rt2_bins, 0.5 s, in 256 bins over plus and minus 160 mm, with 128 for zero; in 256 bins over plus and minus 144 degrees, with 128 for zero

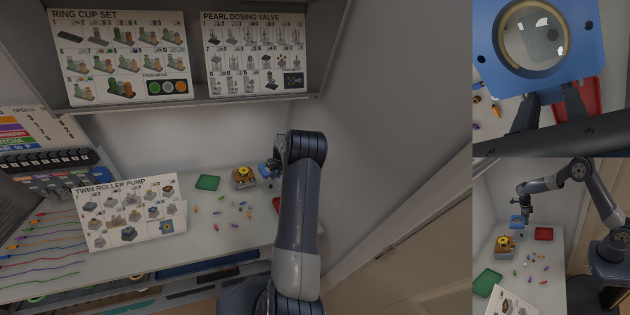R 583 -203 155, -1 0 -100, 10 -99 0, 29. Base. Camera 25 134 774, 77 -16 -62, -20 -98 0

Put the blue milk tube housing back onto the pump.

0 170 217 140 128 128 128 254 128 128 128
